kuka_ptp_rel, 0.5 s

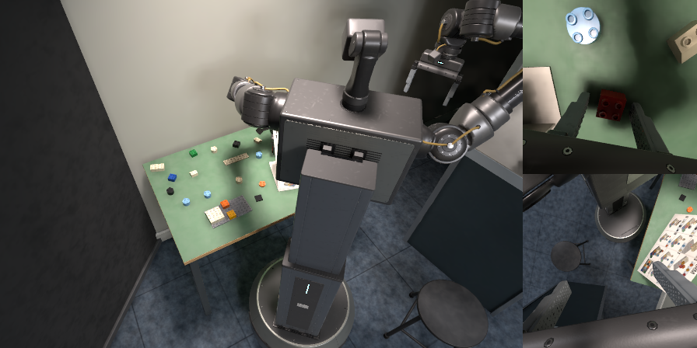R joints 144 42 -88 136 -72 66 -143, 266 -217 1377, -21 6 -98, 30 95 0, 110. L joints 60 29 -104 65 -53 -12 48, 511 299 761, 0 0 -100, 97 23 0, 54. Torso joints 880. Base. Camera -725 38 2022, 63 17 -76, 27 -96 1

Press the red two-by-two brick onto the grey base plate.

R: PTP_REL {A1 -0.01, A2 -0.02, A3 -0.02, A4 -0.04, A5 -0.03, A6 -0.01, A7 -0.05}
L: PTP_REL {A1 -0.06, A2 0.06, A3 -0.01, A4 -0.02, A5 0.06, A6 0.05, A7 -0.11}
L: GRIP(9.2)
